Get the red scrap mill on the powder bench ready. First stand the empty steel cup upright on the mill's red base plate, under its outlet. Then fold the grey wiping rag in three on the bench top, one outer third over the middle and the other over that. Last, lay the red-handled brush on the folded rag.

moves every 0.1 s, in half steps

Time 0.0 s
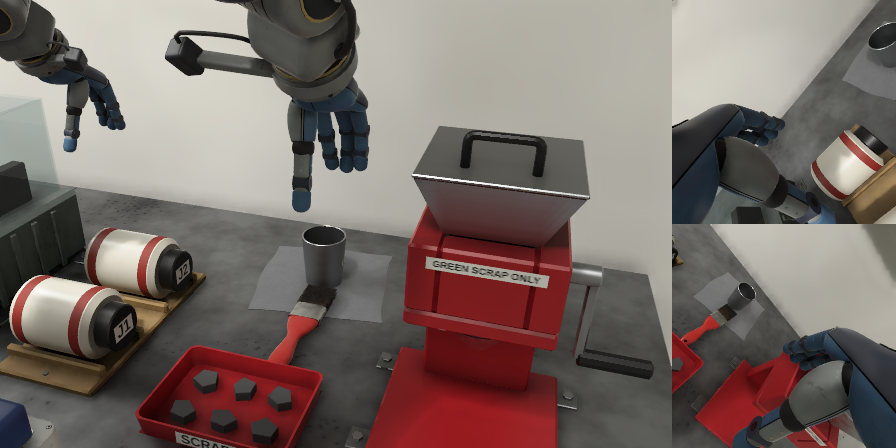C526 R496553379500600500530500595081t513490603i518589604m503590605r489590602e442489292 L418566451500600500470500405081t513510603i518411604m503411605r489410602e363471379

R498498498 L498498498
hold
R498494500502502498500
R499486504502504498500
R500478508503506495500
R501470514505508493500
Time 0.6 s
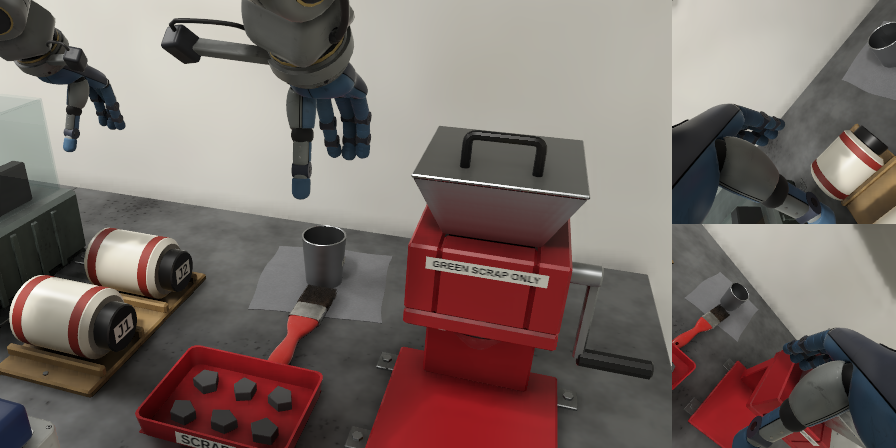C526 R497550381502600502533498594081t513490603i518589604m503590605r489590602e440487293 L418566451500600500470500405081t513510603i518411604m503411605r489410602e363471379

R500464520504510491500
R499460527506510491500
R496456531508512488500e465468531
R495452538510514488500e457464541
R493452546510514488500e456464547
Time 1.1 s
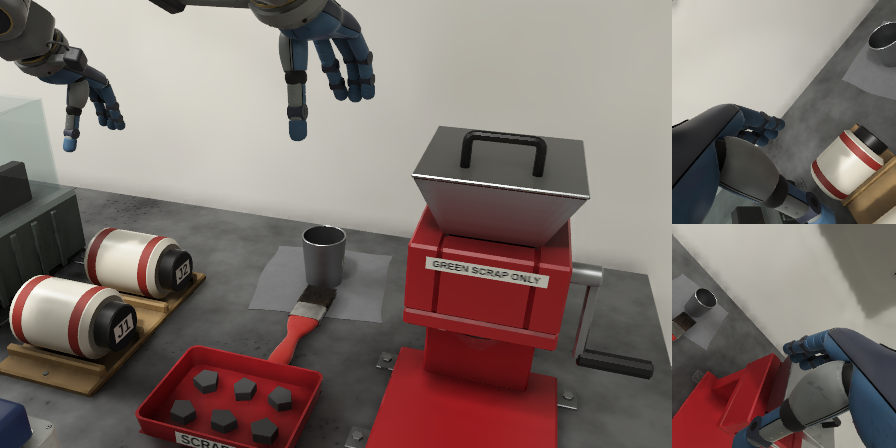C526 R497538391513599508543487589081t513490603i518589604m503590605r489590602e432479301 L418566451500600500470500405081t513510603i518411604m503411605r489410602e363471379

R490452555512514488500e457466553
R485456562512514488500e457466561
R485462570512512488500e458468569
R482472577514512487500e460470577
R479482583515512491500e461474585
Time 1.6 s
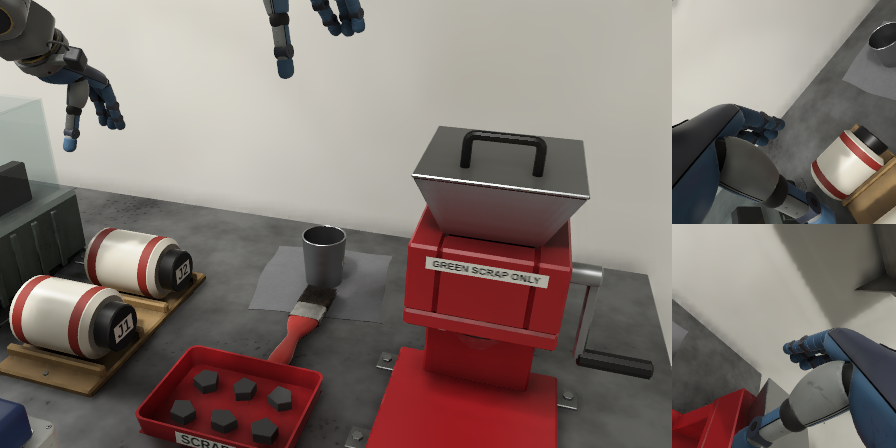C526 R493528410525595516552472581081t513490603i518589604m503590605r489590602e420470318 L418566451500600500470500405081t513510603i518411604m503411605r489410602e363471379

R478496590515510493500e467480594
R479510594515508495500
R480526596514508499500
R482542595515508501500
R481560593515508505500
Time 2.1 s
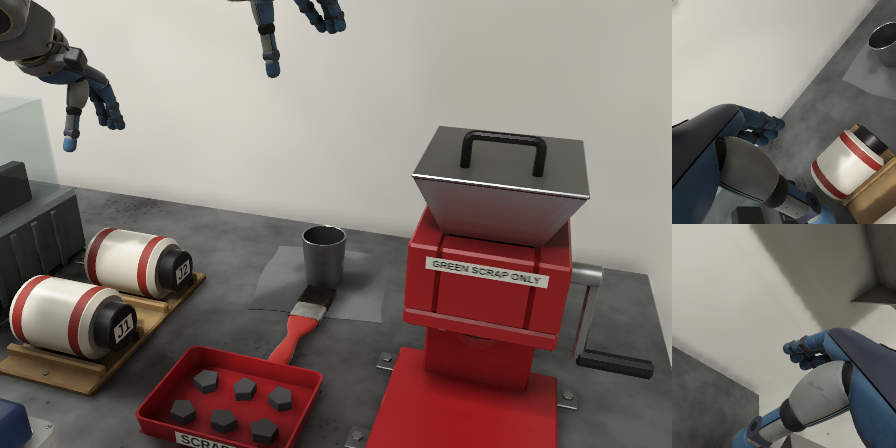C526 R488535437528592526558462572081t513490603i518589604m503590605r489590602e414467346 L418566451500600500470500405081t513510603i518411604m503411605r489410602e363471379

R484576587516508509500
R489588582519510513500e519526608
R490588583525510515500
R497586578532512516500
R496588572534514520500e539550596
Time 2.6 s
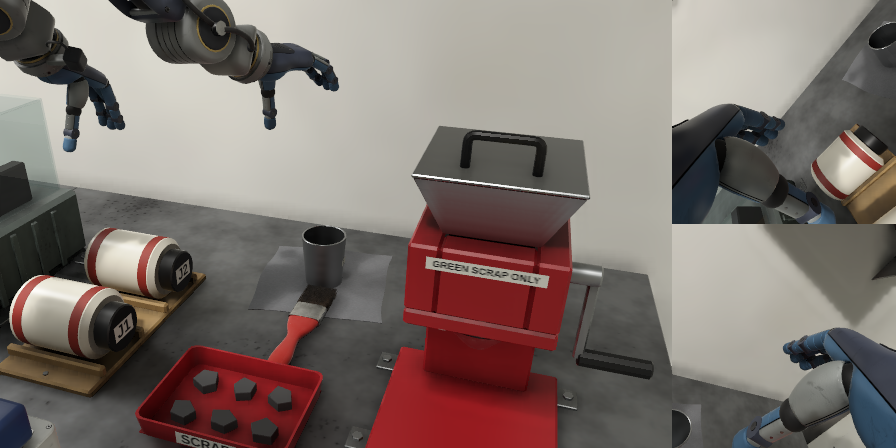C526 R486559461519588544570456556081t513490603i518589604m503590605r489590602e419475376 L418566451500600500470500405081t513510603i518411604m503411605r489410602e362471379

R498592562535516522500e550556588
R501596549535516524500e554562579
R503596536535518526500e557566573
R503594524536520528500e559568562
R503590514535522526500e561570553
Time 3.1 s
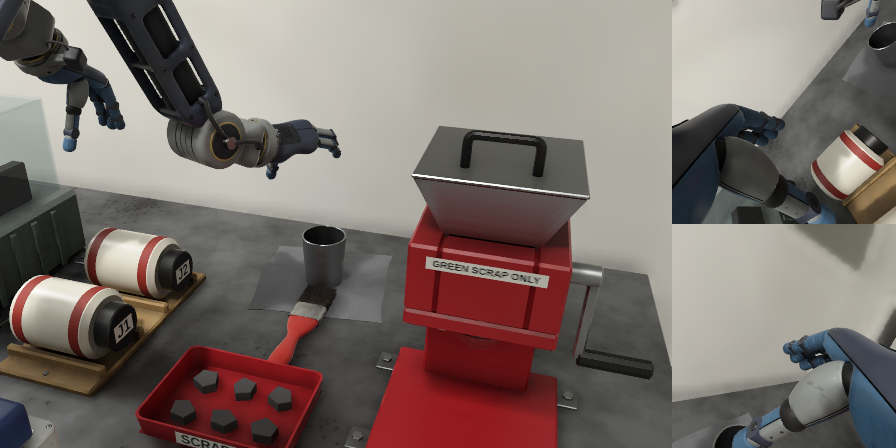C526 R486585473510572569588462528081t513490603i518589604m503590605r489590602e433492397 L418566451500600500470500405081t513510603i518411604m503411605r489410602e362471379

R505588503534522526500e559572544
R505582495532522527500e557572534
R504576489531524525500e556570526
R503568483528524521500e553568520
R504560479526524519500e548564515
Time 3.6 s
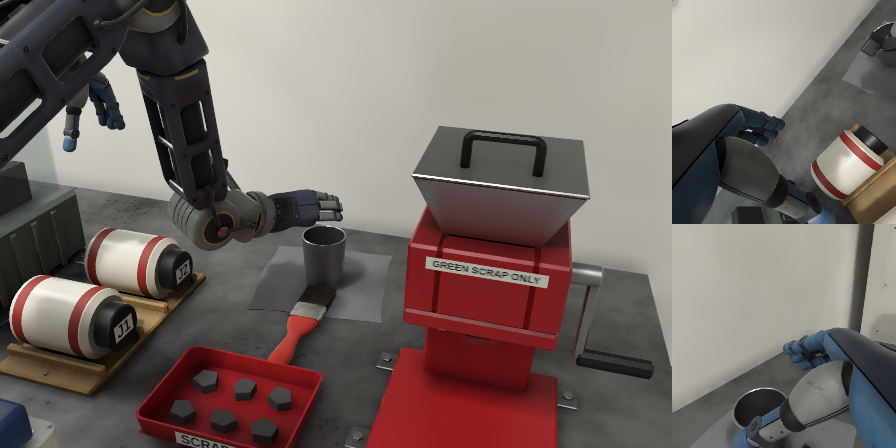C526 R488604472512554583597478500081t513490603i518589604m503590605r489590602e449511406 L418566451500600500470500405081t513510603i518411604m503411605r489410602e362471379

R504554477526524517500e545560510
R503548475523522516500e540556507
R501540475519520515500e533548502
R502532477516518511500e527540501
R500526480514516510500e522536500
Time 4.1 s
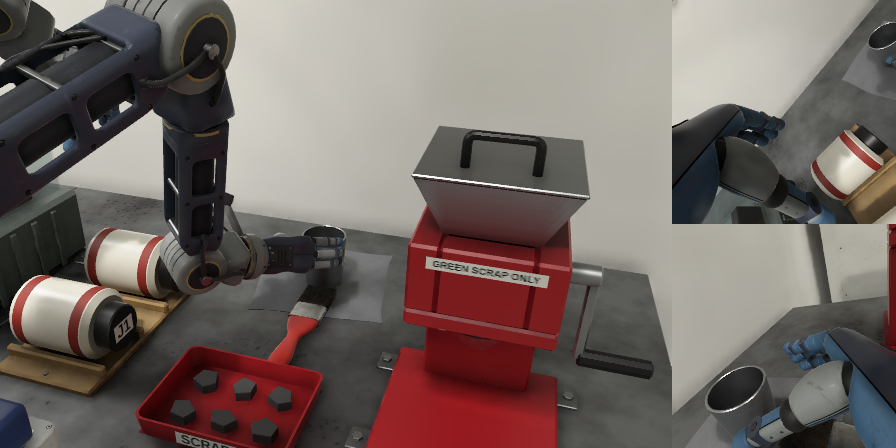C526 R489617466524538589597495476081t513490603i518589604m503590605r489590602e459525407 L418566451500600500470500405081t513510603i518411604m503411605r489410602e362471379

R501520482512512508500e518528499
R499514486507508505500e512524500
R500508492505506503500e510514498
hold
hold
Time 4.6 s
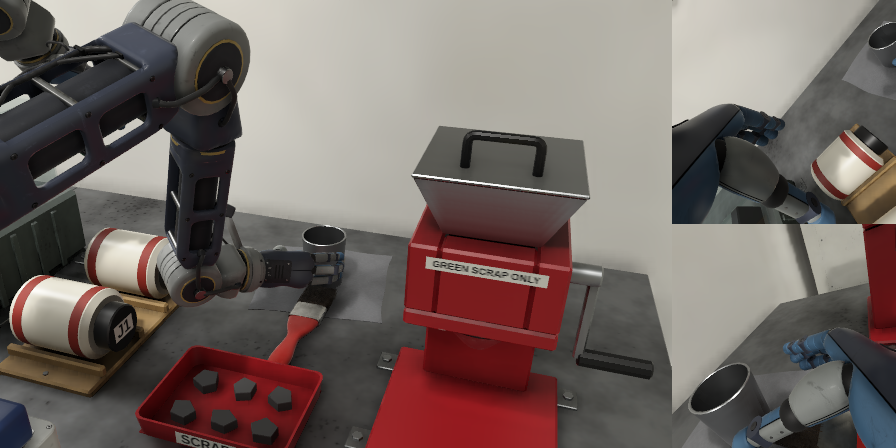C526 R490620463528534590595500470081t513490603i518589604m503590605r489590602e462530406 L418566451500600500470500405081t513510603i518411604m503411605r489410602e362471379

R498498498
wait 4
R497496496
hold
hold
hold
R501500506
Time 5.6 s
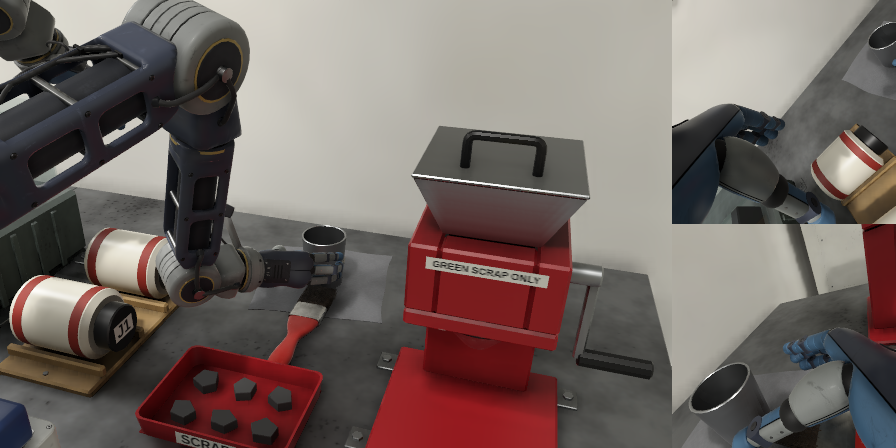C526 R489620463528534590595500470081t513490603i518589604m503590605r489590602e462530406 L418566451500600500470500405081t513510603i518411604m503411605r489410602e362471379

R505506513
R507514525
R511520535
R514522542
R515520546
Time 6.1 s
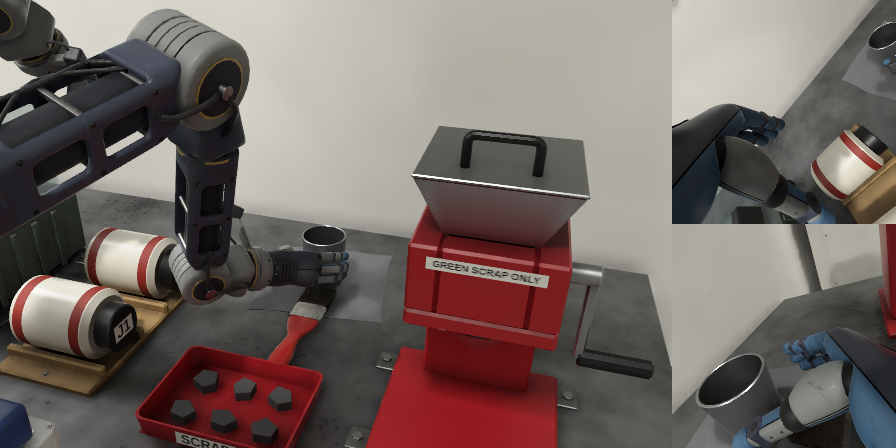C526 R492624470528534590595500470081t513490603i518589604m503590605r489590602e461536409 L418566451500600500470500405081t513510603i518411604m503411605r489410602e362471379

R513514544
R511510539
R510506531
R507506525500502498500
R503502518
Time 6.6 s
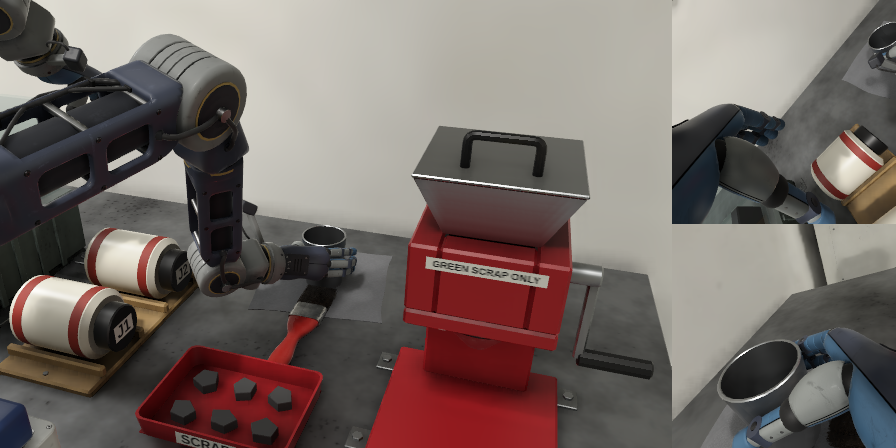C526 R496628482529534589595500469081t513490603i518589604m503590605r489590602e459542412 L418566451500600500470500405081t513510603i518411604m503411605r489410602e362471379

R502500510500500500500
hold
R500498500
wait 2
Rt500505501i500495501m500495500r500495500
hold
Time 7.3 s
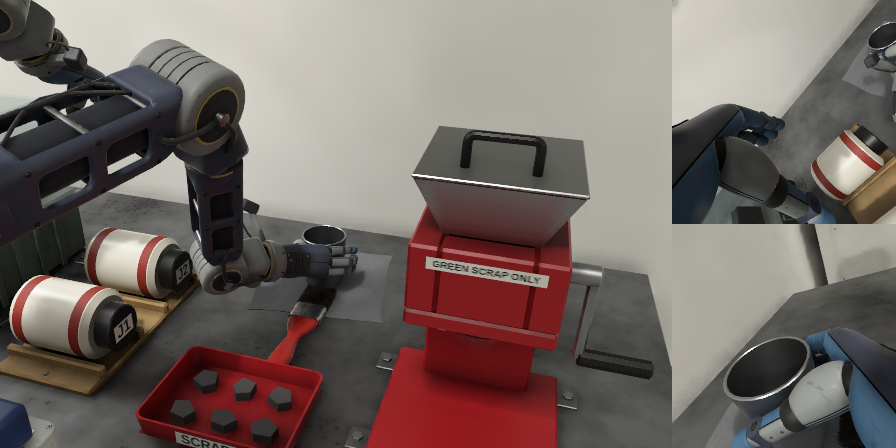C526 R496628483529534589595500469081t513491604i518588605m503589605r489589602e459543412 L418566451500600500470500405081t513510603i518411604m503411605r489410602e362471379

Ri500494501m500495500r500495500
Rt500506500i500495500m500495500r500495500
Rt500506500i500495500m500495500r500495500
Rt500505500i500496500m500495500r500495500
Rt500499500i500501500m500495500r500495500
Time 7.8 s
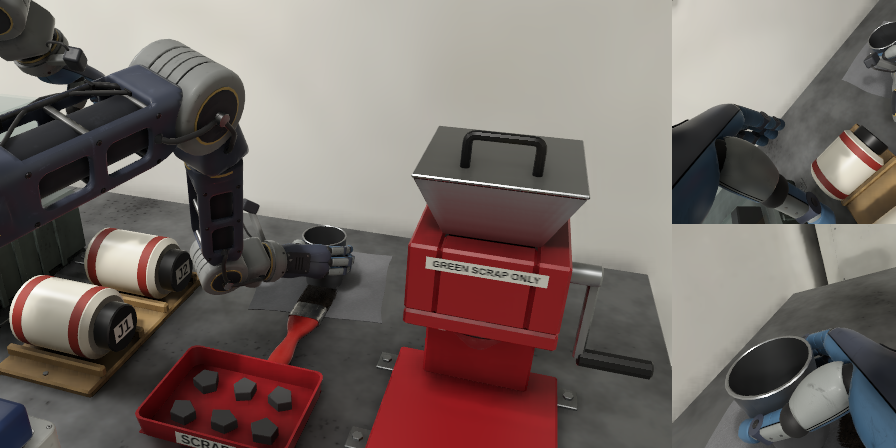C526 R496628483529534589595500469069t513499604i518580605m503580605r490580602e459543412 L418566451500600500470500405081t513510603i518411604m503411605r489410602e362471379

Ri500501500m500495500r500495500
Rm500495500r500495500
Rt500505501i500498500m500501500r500497500
Rt500513501i500495501m500501500r500499500
Rt500518501i500492501m500498500
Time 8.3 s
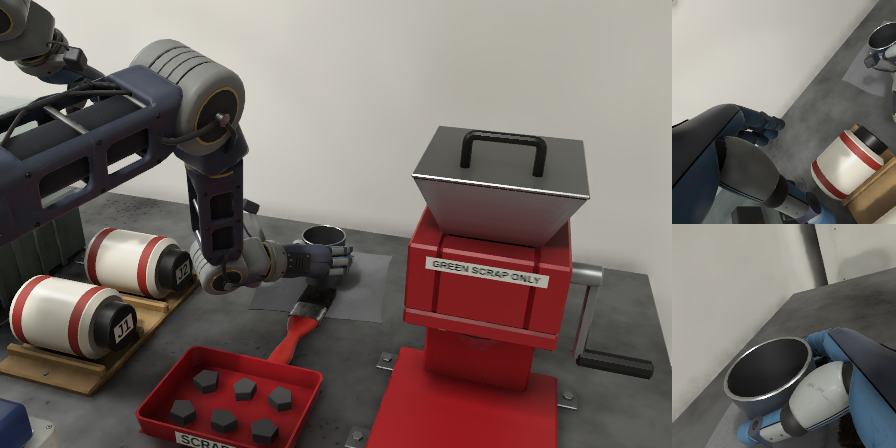C526 R496628483529534589595500469068t513498604i518579605m503578605r489577602e459543412 L418566451500600500470500405081t513510603i518411604m503411605r489410602e362471379

Rt500517501i500492501m500495500r500497500
R500492498m500494500
R500486498
R499474494
R500464488
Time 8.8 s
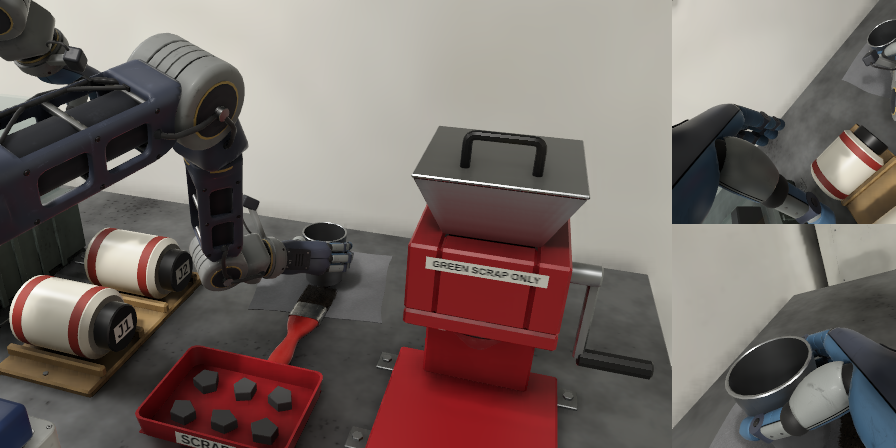C526 R496626483529534589595500469065t513500605i518578606m503577605r489577602e459541412 L418566451500600500470500405081t513510603i518411604m503411605r489410602e362471379

R501458482
R500460478
R500470480
R501480484
hold
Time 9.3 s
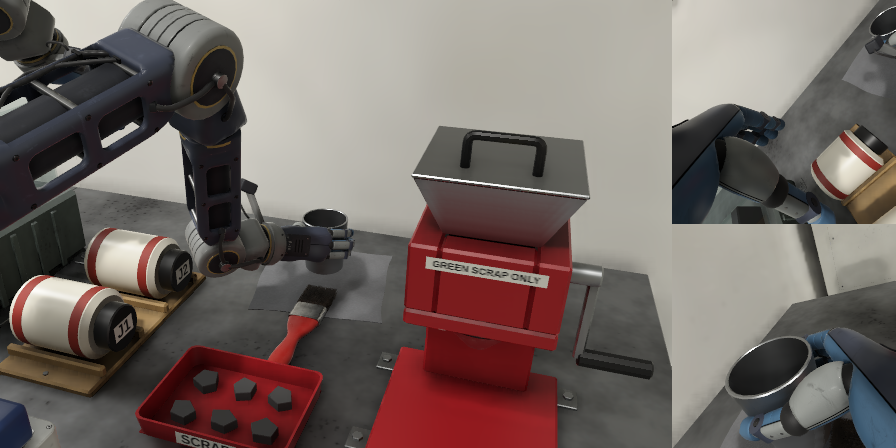C526 R496618478529534589595500469065t513500605i518578606m503577605r489577602e460532409 L418566451500600500470500405081t513510603i518411604m503411605r489410602e362471379

R499494496
hold
hold
R499498486500502500500 L509498504502502498500t500496501i500505501m500505500r500505500
R499498472500508500500 L519500513504506497500
R500496449500516500500 L535502526507510495500i500505501m500505500r500505500
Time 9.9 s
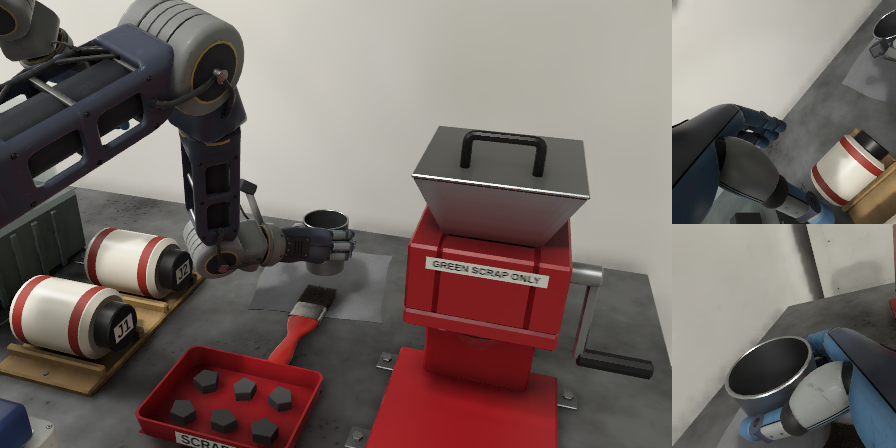C526 R497617475531534589594500467065t513500605i518578606m503577605r489577602e460531408 L420566452501600501468501405080t513507604i518415605m503414605r490414602e364472380

R499496429500522500500 L552502537509516492500t500495501m500501500
R501496410500526500500 L566504546511520492500t500490501i500504501m500501500
R501496398500530500500 L575506553514524489500t500497501i500501500m500501500
R502496392500532500500e517492482 L581510550514528489500t500502500i500499500
R502496394500534500500 L582512543513530491500i500498499
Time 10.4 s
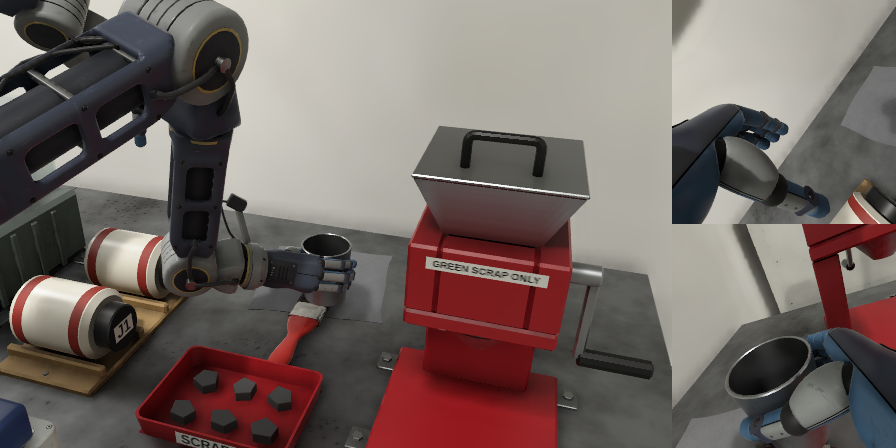C526 R497617453550535580585500447065t513500605i518578606m503577605r489577602e462527405 L437568464509599509453513413071t513501606i518419606m503416605r490416602e376479390

R504496395500534500500 L581516539513530491500t500502499
R507498399500532500500 L580520536513530491500
R518502403502532500500 L580526525511532494500
R530508411502534498500 L575530520509534496500e541550543
R543512416500534500500 L569534511510534498500e535550542
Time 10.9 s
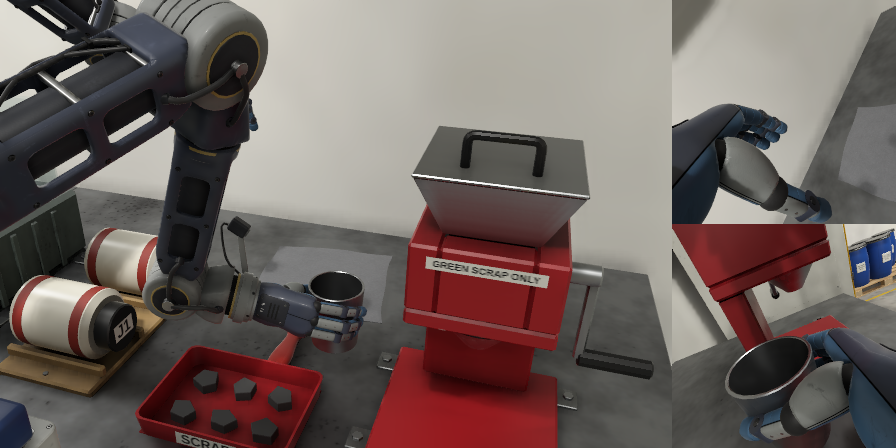C526 R502618423574534559562500422065t513500605i518578606m503577605r489577602e468527400 L461576475519597516428525435075t513504605i518417605m503417605r489416602e389491401

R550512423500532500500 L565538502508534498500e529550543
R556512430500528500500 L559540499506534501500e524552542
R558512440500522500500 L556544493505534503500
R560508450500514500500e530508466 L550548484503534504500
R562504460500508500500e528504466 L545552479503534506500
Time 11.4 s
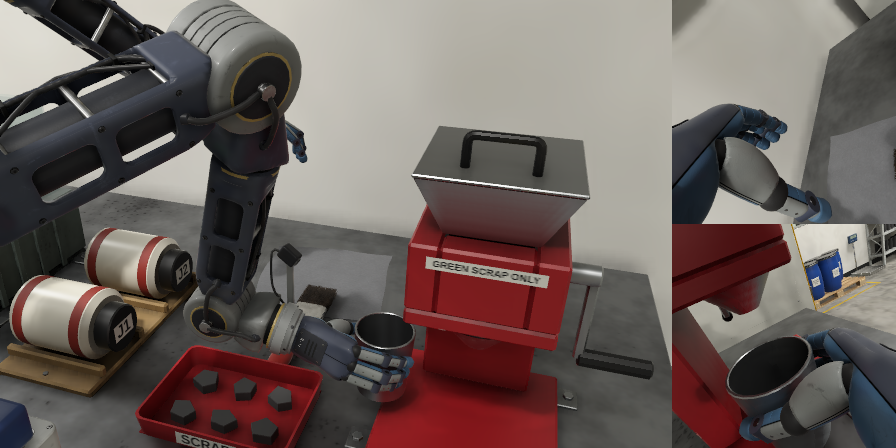C526 R518621405585534540543500410065t513500605i518578606m503577605r489577602e476530391 L478588473522597514411526463075t513504604i518417605m503417605r489416602e396505411

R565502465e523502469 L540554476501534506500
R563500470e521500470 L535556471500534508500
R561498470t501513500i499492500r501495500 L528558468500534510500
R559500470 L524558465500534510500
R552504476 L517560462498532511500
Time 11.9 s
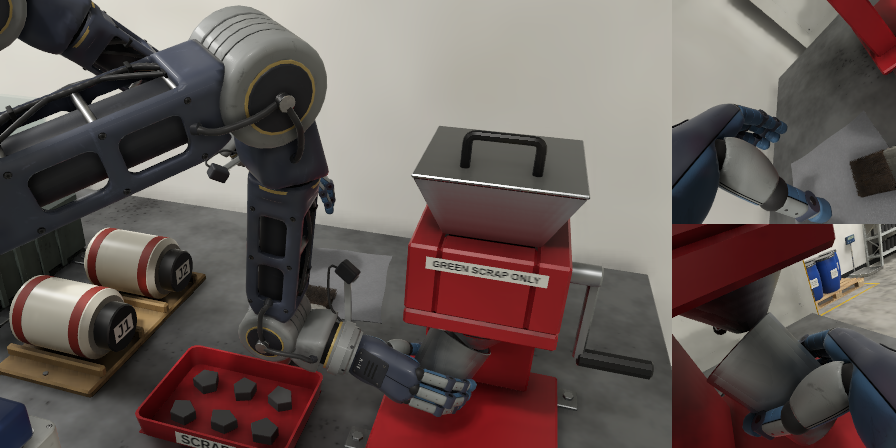C526 R534622398585534539542500409059t512504605i517577605m503575605r490574602e482531383 L487603467518598508402518490075t513504604i518417605m503417605r489416602e406520414

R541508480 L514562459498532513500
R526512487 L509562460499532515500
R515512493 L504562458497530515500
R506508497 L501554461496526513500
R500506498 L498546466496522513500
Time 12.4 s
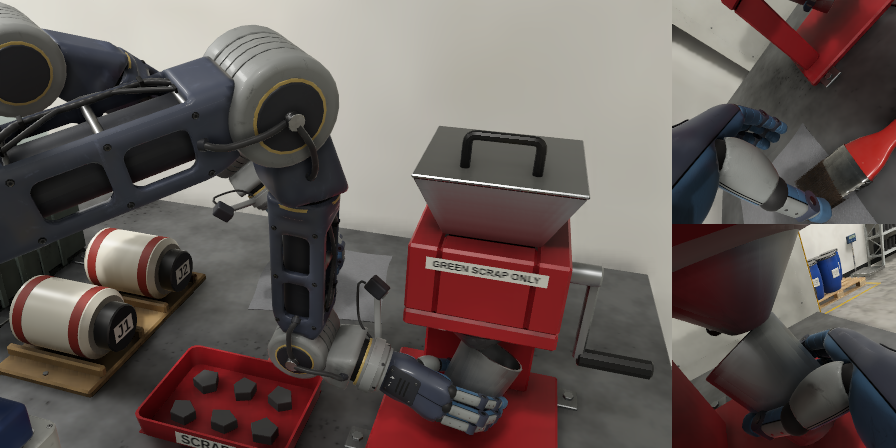C526 R543626394585534539542500409059t513504605i517577605m503575605r490574602e484534381 L489621455505600502402505522075t513504604i518417605m503417605r489416602e413535413

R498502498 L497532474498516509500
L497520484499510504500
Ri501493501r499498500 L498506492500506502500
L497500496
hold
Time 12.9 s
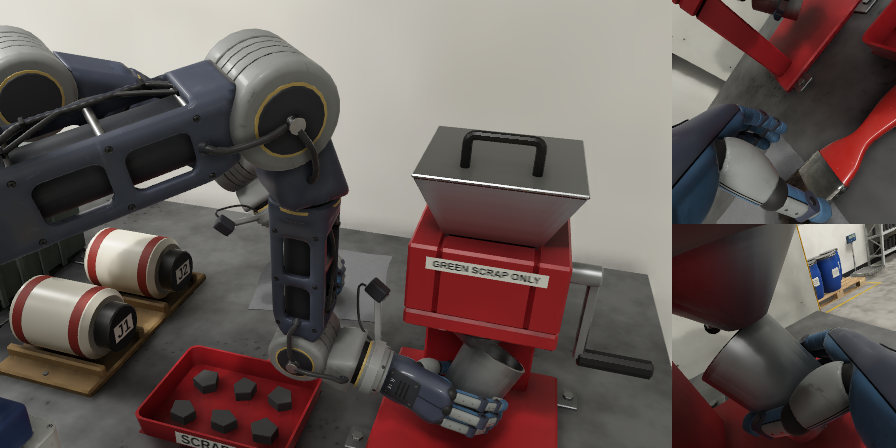C526 R543626394585534539542500409059t513504605i517577605m503575605r489573602e485535381 L489627451500600500405500531075t513504604i518417605m503417605r490416602e415540412

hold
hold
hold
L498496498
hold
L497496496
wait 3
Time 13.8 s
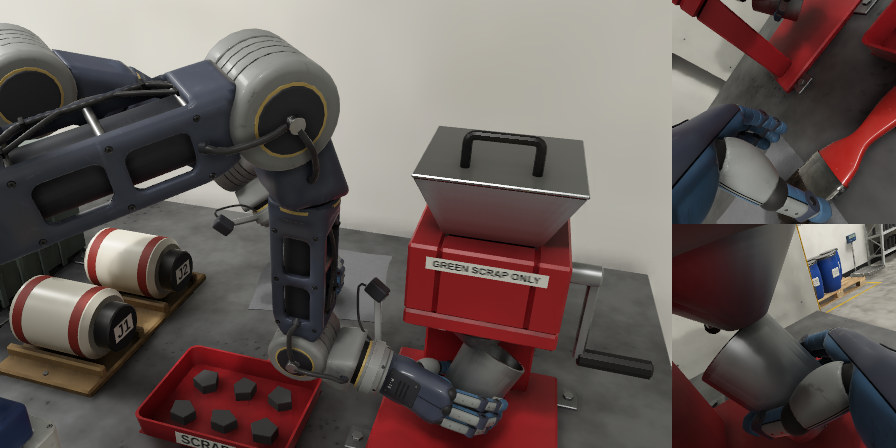C526 R543626394585534539542500409059t513504605i517577606m503574605r489573602e485535381 L489627451500600500405500530075t513504604i518417605m503417605r490416602e415539412

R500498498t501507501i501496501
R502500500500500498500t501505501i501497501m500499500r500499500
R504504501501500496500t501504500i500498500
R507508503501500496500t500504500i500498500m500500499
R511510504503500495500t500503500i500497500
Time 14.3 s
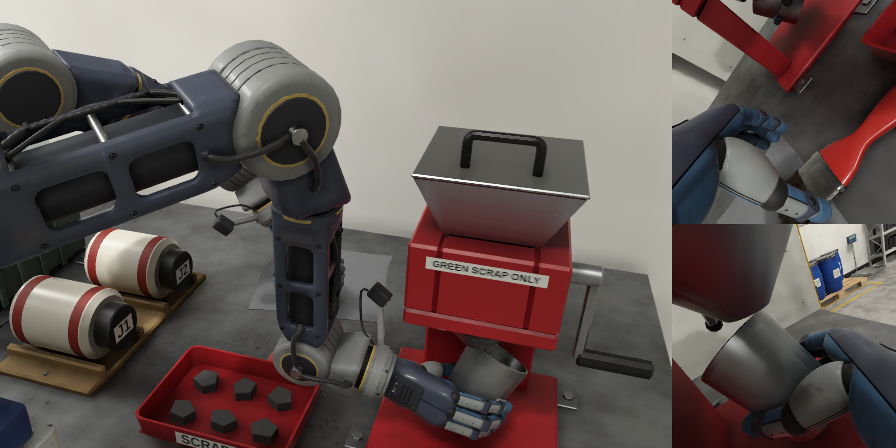C526 R545628395586532539541500409060t513503605i517577606m503575605r489573602e485537382 L489627451500600500405500530075t513504604i518417605m503417605r489416602e415539412

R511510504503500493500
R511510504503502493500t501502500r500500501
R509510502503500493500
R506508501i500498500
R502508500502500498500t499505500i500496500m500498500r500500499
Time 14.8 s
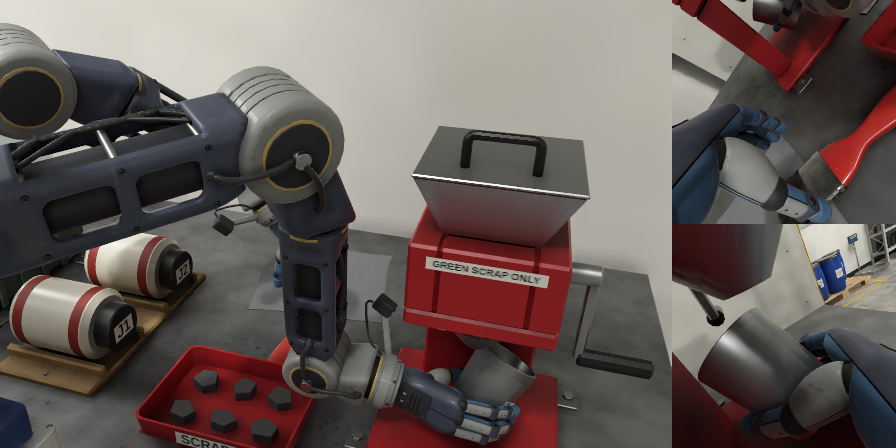C526 R548631396588526540541500409060t514503605i518577605m503575605r489573603e486543383 L489627451500600500405500530075t513504604i518417605m503417605r490416602e415539412

R498506498500502500500r500501499
R493504495r500500499
R491502494498500502500r500499500
R491502494499498504500
R491502496
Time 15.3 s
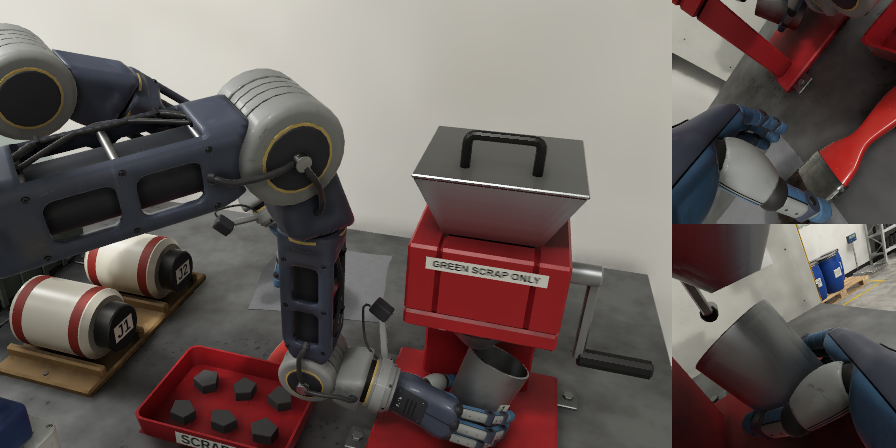C526 R546632395587528540541500409058t513504604i518576605m503573605r489573602e486544383 L489627451500600500405500530075t513504604i518417605m503417605r489416602e415539412

R491502496498500502500
R489502496
R491502496498500502500
R491504496499500504500
R493502495
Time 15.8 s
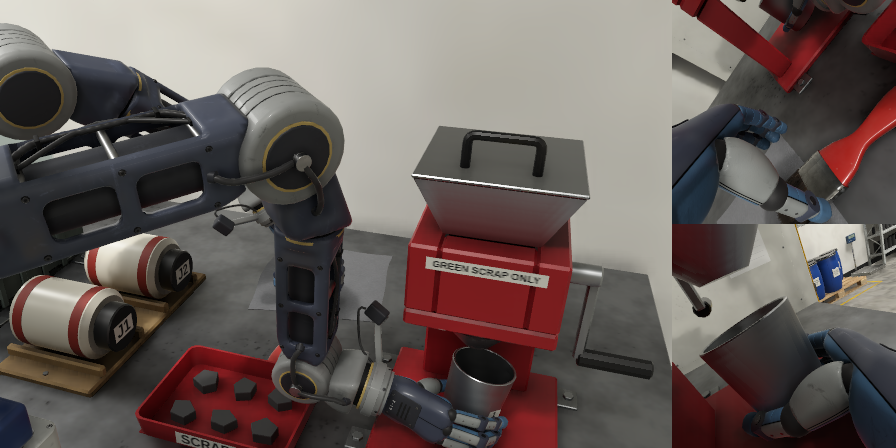C526 R544634394587531539541500409058t513504604i518576605m503574605r489574602e486543383 L489627451500600500405500530075t513504604i518417605m503417605r490416602e415539412

R495500497
R495500497
hold
hold
Rt500503500r500499500
Rt500501500i500499500r500499500
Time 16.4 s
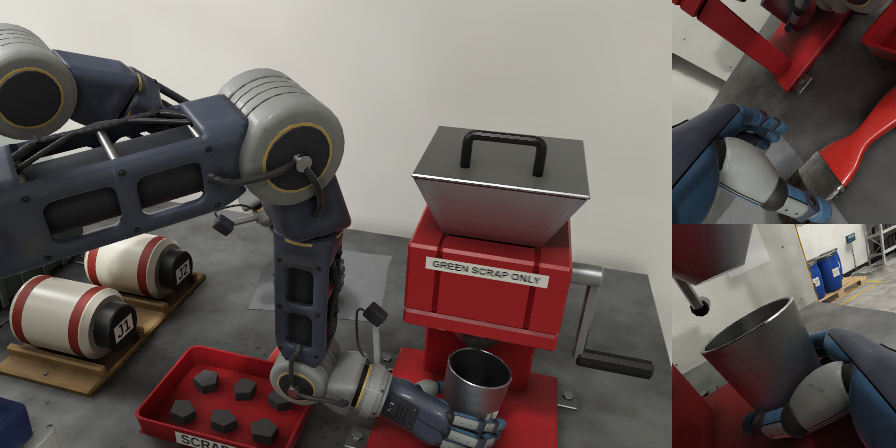C526 R544634394587531539541500409059t513504604i518576605m503573605r490574602e486544383 L489627451500600500405500530075t513504604i518417605m503417605r490416602e415539412

Rt500499500i500501500m500501500r500501500
Rt500497500i500504500m500504500r500504500
Rt500495500i500505500m500506500r500506500
Rt500487499i500511499m500514500r500517499
Rt500486498i500510499m500513500r500517499
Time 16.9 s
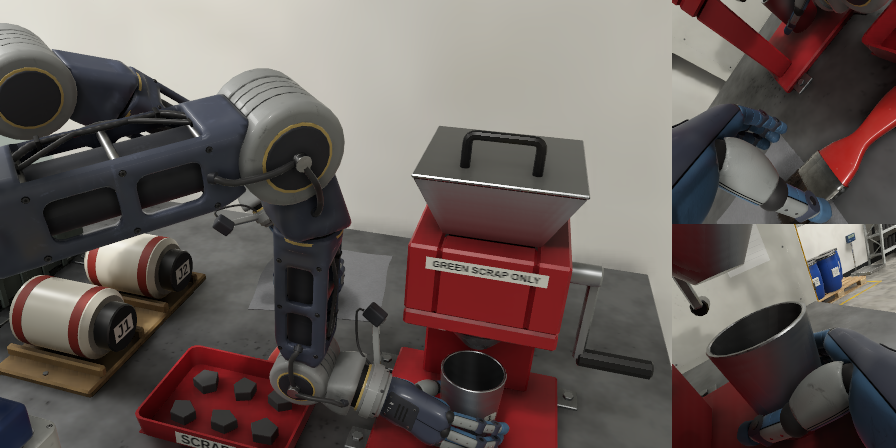C526 R544634394587531539541500409079t512493604i518586605m503584605r490586602e486544383 L489627451500600500405500530075t513504604i518417605m503417605r490416602e415539412

Rt500492499i500505500r500514498
Ri500502500r499505499
Rt500501500r500498500
Rr500496501 L498498498
R493494497 L498504498
R484490493500500502500i500501500 L498514500
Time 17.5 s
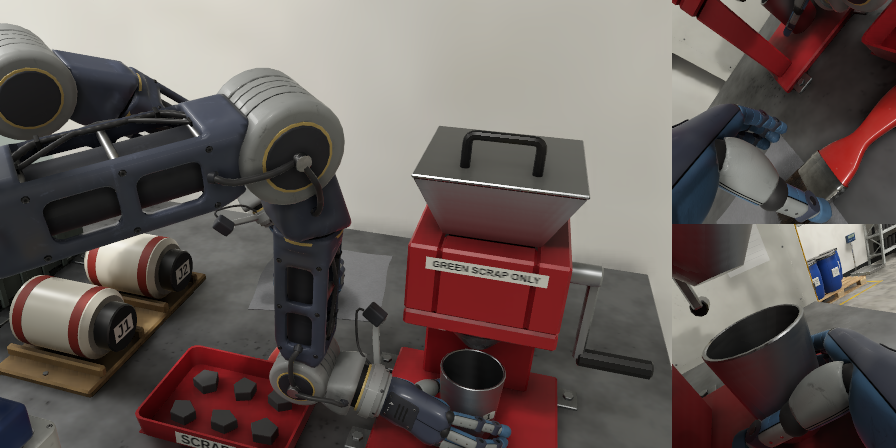C526 R544634394587531539541500409081t513489603i518588604m503590605r490591602e486543383 L489627451500600500405500530075t513504604i518417605m503417605r490416602e415539412

R471484487 L496526501
R462478483498500502500 L496536499
R452472481e495470495 L498540498500498500500
R445468478e495470495 L498540498
R439466481500502502500 L496534499500500500500
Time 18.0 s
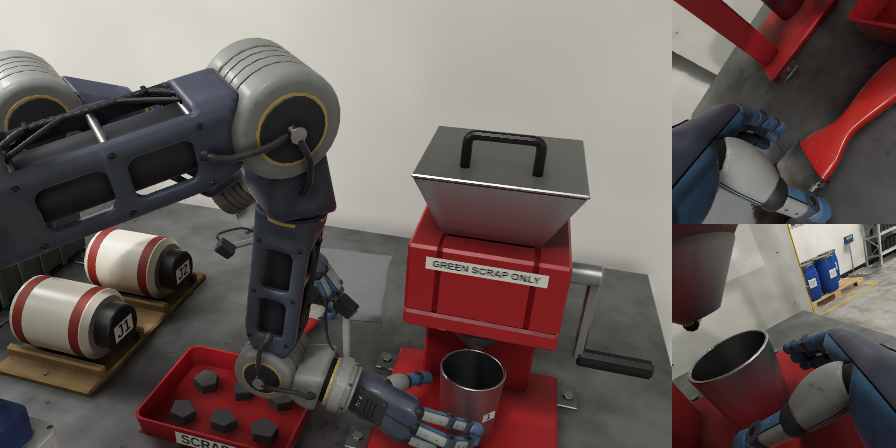C526 R533628389586533539541500409081t513489603i518589604m503590605r490590602e485536382 L489637451500600500405500530075t513504604i518417605m503417605r489416602e415547413

R433466492 L498524500
R427464504 L498516498
R423462515500500500500 L498508498
R427466522
R437470522
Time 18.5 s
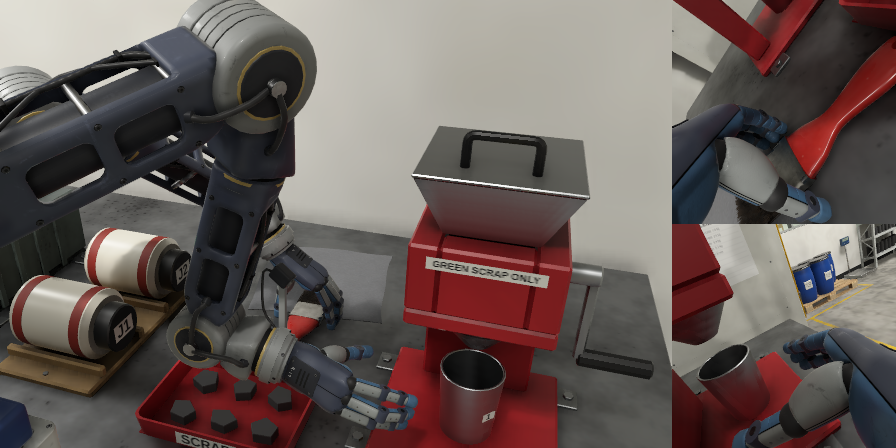C526 R513619391586535539541500409081t513489603i518589604m503590605r490590602e479527387 L489641451500600500405500530075t513504604i518417605m504417605r489416602e415551414

R454476517e484488513 L498502498
R469484510
R484494503
hold
hold
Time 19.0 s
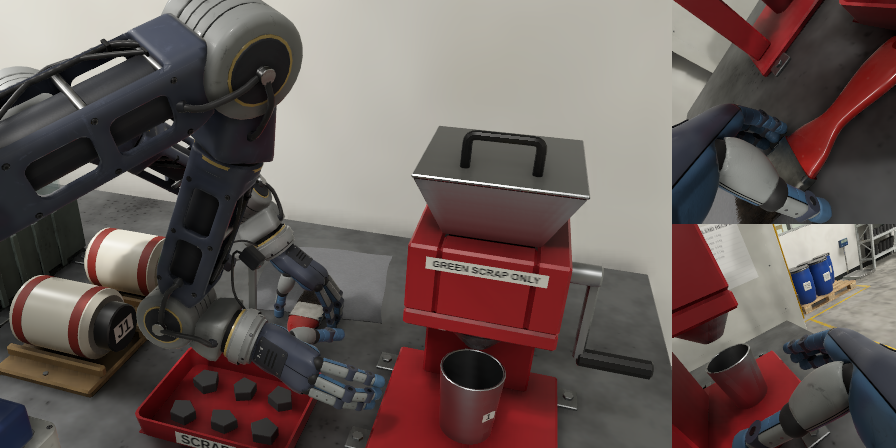C526 R506616394586535538541500409081t513489603i518589604m503590605r490590602e476525389 L489641451501600500405501530075t513504604i518417605m504417605r490416602e415551414

hold
hold
Lm499499501
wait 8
Lm498499500
hold
hold
Rt500518501i500485501m500487500r500488500 Lt500495500i500506500m500505500r500505500
hold
Rt500516501i500487500m500487500r500488500 Lt500495500i500506500r500505500
Rt500513500i500489499m500488500r500488500 Lt500495500i500506500m501506500r500505500
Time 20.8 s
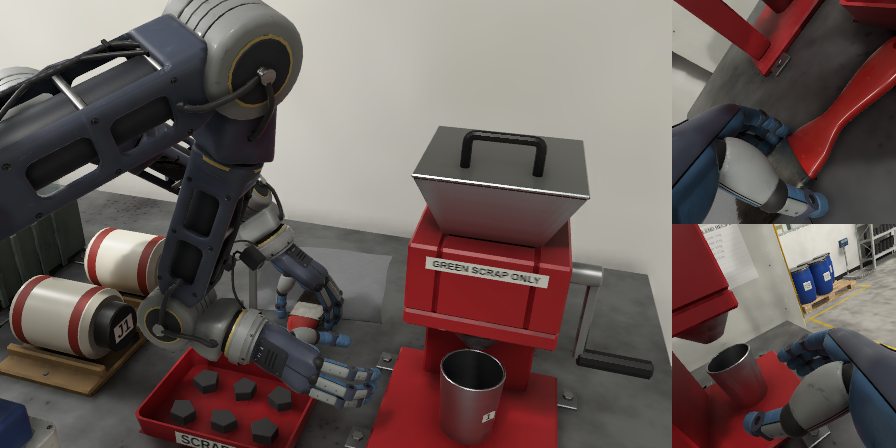C526 R506616394586534538541500409057t513506604i518574605m503577605r490578602e476526389 L489641451501600500405501530067t513500604i518423605m503419605r490421602e415551414

Rt500506500i500489500m500488500r500488500 Lt500495500i500506500r500505500
Rt500505500i500494500m500489500r500489500 Lt500495500i500506500m500506500r500505500
Rt500504500i500496500m500495500r500495500 Lt500495500i500506500m500506501r500505500
Rt500502500m500501500r500496500 Lt500495500i500505500r500505500
Rt501510499i499493500m500499500 Lt500495500i500505500m500505500r500505500
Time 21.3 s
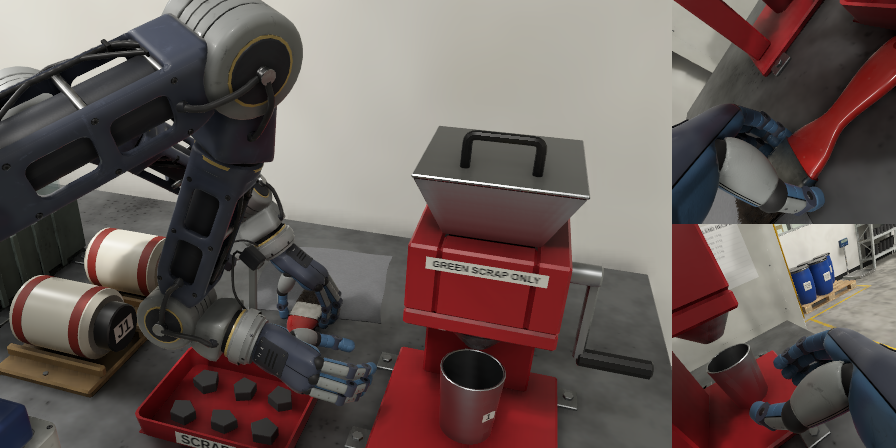C526 R506616394586534538541500409037t513514604i518564605m503565605r490565602e476526389 L489641451500600500405500530054t513494604i518432605m503425605r490429602e415551414

Rt500503500i500499500 Lt500495500i500505500m500505500r500505500
Rt501510498i500495499m500495499 Lt500501500i500500501m500505500r500505500
Rt500496500i500502500m500499500 Lm500505500r500505500
Lm500505500r500499500
Rt499494501i500503501 Lt500499500i500500499m500505500r500499500
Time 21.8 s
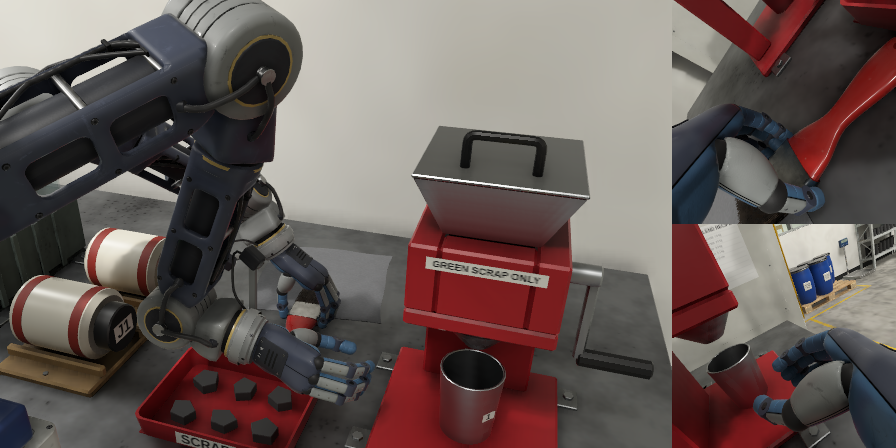C526 R506616394586534538541500409031t513518604i518562605m503562605r490563602e476526389 L489641451501600500405501530051t513495604i518432606m503432605r490434602e415551414

Lm500505500
Lt500498500m500499500
Lt500487500i500506500m500502500r500502500
Lt501475497i500512499m500506499r500503500
Lt502468494i500517497m500509498r500504499
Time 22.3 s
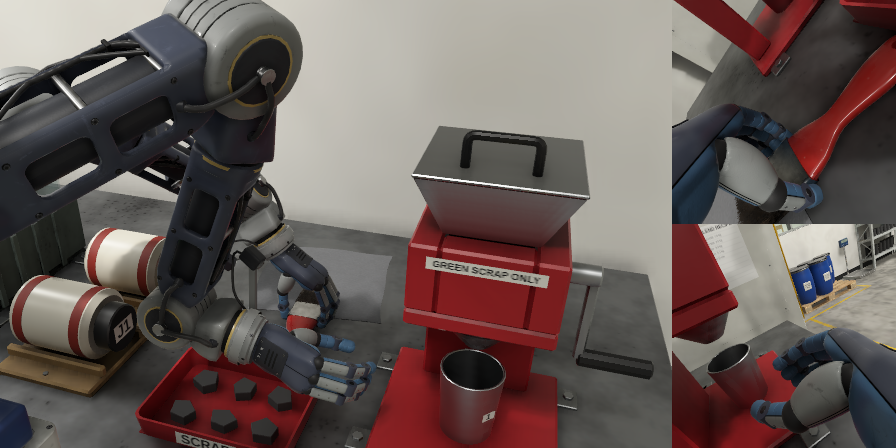C526 R506616394586534538541500409035t512515604i518563606m503563605r490563602e476526389 L489641451500600500405500530046t513492605i518433605m503433605r489433602e415551414

Lm500510498r500505499
R501498504500498500500 L498498498t502469493i499519496m500512497
R502500512502494502500 L495490497
R505502527505488503500 L496474499
R510506543507480505500 L498454498500500500500
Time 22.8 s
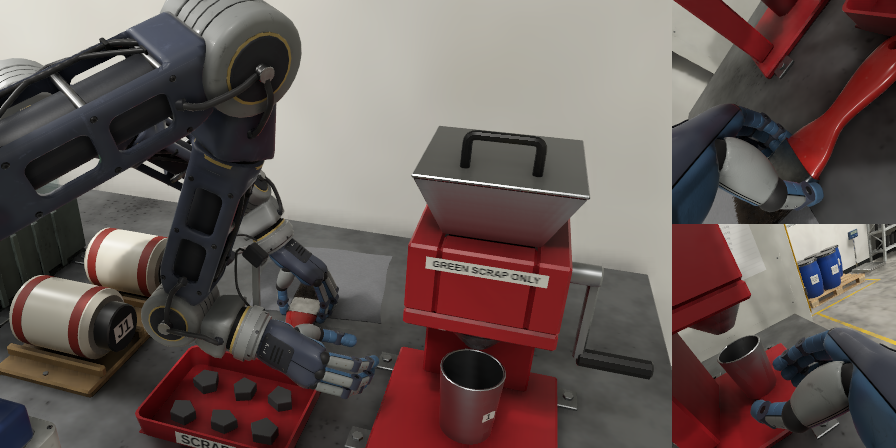C526 R507616399582535545547503412035t512515604i518563606m503563605r490563602e476525389 L488638451500600500405500530045t514492605i517434605m503434605r489434602e415549414

R513508559509474504500 L495444505500498502500
R516510570511470506500 L489440518500492502500
R517510576511466506500 L481448540498486500500
R513506577511464504500e504502497 L473458562500480500500e478484525
R506504576507464505500e504502497 L468470579500474500500t500469493m501511498
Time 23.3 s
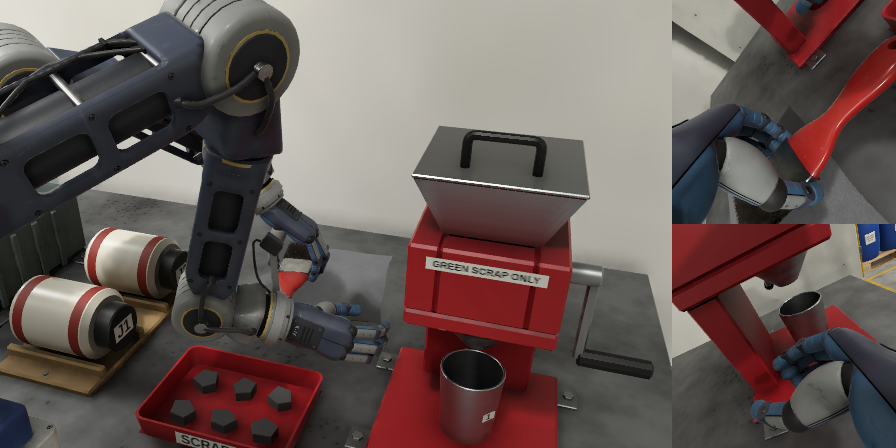C526 R511619418566533568568513428035t512515604i518563606m503563605r490563602e475525390 L485626460499600500402499520045t514492605i517434605m503434605r489434602e412540415

R504502573505464505500 L466476590500470500500
R501502571505462503500 L463482595500468500500
R497500568502462502500 L461482595500468500500
R492498567500464500500 L458482591502468500500
R490496563498464500500 L451488585502468500500t499469493
